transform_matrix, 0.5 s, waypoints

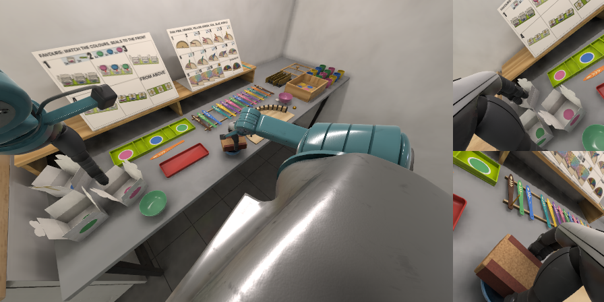R 379 -465 862, 0 0 -100, 75 -66 0, 56, tips 15 10 125, 21 81 125, 4 81 125. L 437 -38 1119, 0 0 -100, -100 0 0, 96, tips 15 12 123, 21 -106 124, 4 -106 125. Base. Head -53 49. Camera 116 -61 1357, 39 -52 -76, -80 -60 0
right matrix: 0.658 0.753 0.000 0.379 0.753 -0.658 0.000 -0.465 0.001 0.000 -1.000 0.862; gripper: 0.056; thumb: 0.015 0.010 0.125; index: 0.021 0.081 0.125; middle: 0.004 0.081 0.125
left matrix: 0.000 -1.000 0.000 0.437 -1.000 0.000 0.000 -0.038 0.000 0.000 -1.000 1.119; gripper: 0.096; thumb: 0.015 0.012 0.123; index: 0.021 -0.106 0.124; middle: 0.004 -0.106 0.125
base: 0.000 0.000 0.000
head: -0.925 0.860

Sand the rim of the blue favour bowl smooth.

right matrix: 0.659 0.752 -0.002 0.376 0.752 -0.659 0.003 -0.470 0.001 -0.004 -1.000 0.860; gripper: 0.041; thumb: 0.017 0.039 0.120; index: 0.020 0.063 0.122; middle: 0.004 0.070 0.123
left matrix: 0.000 -1.000 0.000 0.436 -1.000 0.000 0.000 -0.038 0.000 0.000 -1.000 1.119
